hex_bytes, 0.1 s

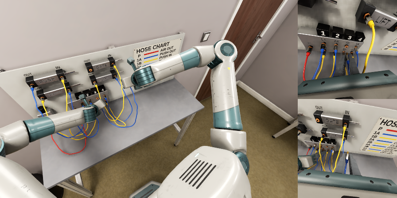R -83 536 581, -35 71 61, 87 0 50, 14. L -282 723 564, -11 65 76, 79 -41 46, 14. Base. Camera 868, 5 75 65, 100 -6 0

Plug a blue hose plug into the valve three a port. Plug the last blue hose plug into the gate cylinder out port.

7FF8047FE800800800FFF800800800800800800FF6800800800
